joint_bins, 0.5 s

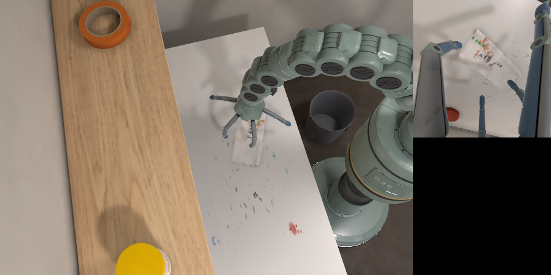R joints 75 18 -1 22 4 11 -88, 172 -483 64, 3 -6 -100, 98 20 2, 144, tips 0 -82 192, 138 -45 165, 45 61 191, -45 62 191, -139 -45 165. Torso joints 294. Camera 648 -246 1341, -27 -24 -93, -53 84 -6

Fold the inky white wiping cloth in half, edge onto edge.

141 130 133 131 123 120 130 145 128 140 128 128 128 128 119 115 128 137 115 128 128 128 128 128
